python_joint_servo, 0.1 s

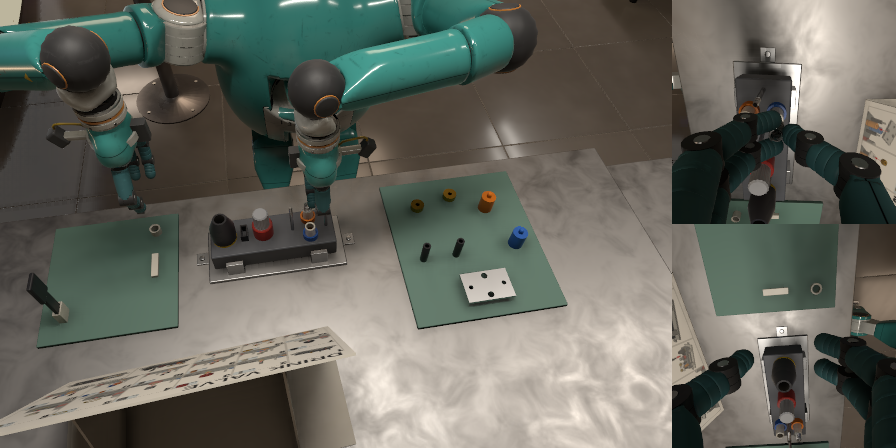R joints 118 87 -56 105 113 -112 -127, 446 -292 205, 0 1 -100, -100 1 0, 48, tips 0 -33 146, 12 32 146, -12 32 147. L joints 138 40 -82 86 -66 92 76, 478 -24 153, 0 0 -100, 100 0 0, 0, tips 0 7 146, 12 -10 147, -12 -7 146. Torso joints 379. Base. Camera 979 -81 821, -56 9 -82, 16 99 1
right.servo_j([2.058, 1.519, -0.985, 1.840, 1.979, -1.952, -2.212])
right.gripper.move(0.048)
right.move_thumb(0.000, -0.033, 0.146)
right.move_index(0.012, 0.032, 0.146)
right.move_middle(-0.012, 0.032, 0.147)
left.servo_j([2.407, 0.702, -1.426, 1.506, -1.154, 1.613, 1.332])
left.gripper.move(0.000)
left.move_thumb(0.000, 0.007, 0.146)
left.move_index(0.012, -0.010, 0.147)
left.move_middle(-0.012, -0.007, 0.146)
torso.move(0.379)
base.move(0.000, 0.000, 0.000)

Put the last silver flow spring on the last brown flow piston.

right.move_index(0.012, 0.031, 0.146)
left.servo_j([2.387, 0.658, -1.437, 1.504, -1.177, 1.576, 1.359])
left.move_thumb(0.000, 0.002, 0.144)
left.move_index(0.012, -0.006, 0.145)
left.move_middle(-0.012, -0.006, 0.146)
